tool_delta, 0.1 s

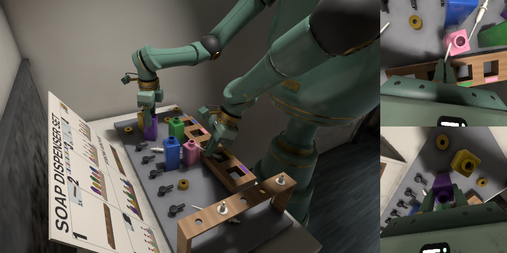R -123 397 656, -1 100 1, 12 -1 99, 42. L 76 429 523, -34 94 -5, -13 0 99, 3. Base. Camera 493, 2 54 84, 100 -4 0

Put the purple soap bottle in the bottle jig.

R500500499501499500490 L500500500500500500497 B500500500
